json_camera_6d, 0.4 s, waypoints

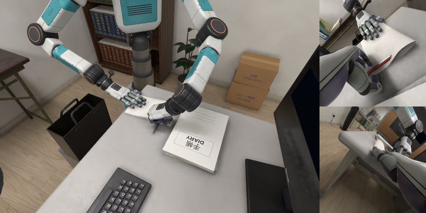R -146 -8 875, 31 75 58, 85 5 -52, 26, tips 55 104 74, 27 140 92, 4 149 97, -17 141 93, -40 121 81. L 1 69 738, 2 70 71, 92 26 -28, 10, tips 17 -25 104, 18 -67 105, 7 -33 76, -8 -29 70, -17 -31 62. Camera 1273, -2 -70 -71
{"right": {"position": [-0.146, -0.008, 0.875], "rotation": [0.420, -0.659, 0.624, 0.852, 0.049, -0.521], "gripper": 0.026, "thumb": [0.055, 0.104, 0.074], "index": [0.027, 0.140, 0.092], "middle": [0.004, 0.149, 0.097], "ring": [-0.017, 0.141, 0.093], "little": [-0.040, 0.121, 0.081]}, "left": {"position": [0.001, 0.069, 0.738], "rotation": [0.388, -0.662, 0.642, 0.921, 0.265, -0.285], "gripper": 0.010, "thumb": [0.017, -0.025, 0.104], "index": [0.018, -0.067, 0.105], "middle": [0.007, -0.033, 0.076], "ring": [-0.008, -0.029, 0.070], "little": [-0.017, -0.031, 0.062]}}

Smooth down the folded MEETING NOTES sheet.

{"right": {"position": [-0.148, -0.006, 0.880], "rotation": [0.419, -0.664, 0.620, 0.862, 0.077, -0.501], "gripper": 0.011, "thumb": [0.055, 0.104, 0.074], "index": [0.027, 0.140, 0.092], "middle": [0.005, 0.136, 0.110], "ring": [-0.018, 0.141, 0.094], "little": [-0.040, 0.120, 0.082]}, "left": {"position": [0.000, 0.070, 0.738], "rotation": [0.388, -0.662, 0.641, 0.921, 0.265, -0.285], "gripper": 0.014, "thumb": [0.017, -0.025, 0.103], "index": [0.016, -0.074, 0.106], "middle": [0.006, -0.036, 0.086], "ring": [-0.009, -0.031, 0.075], "little": [-0.018, -0.032, 0.067]}}
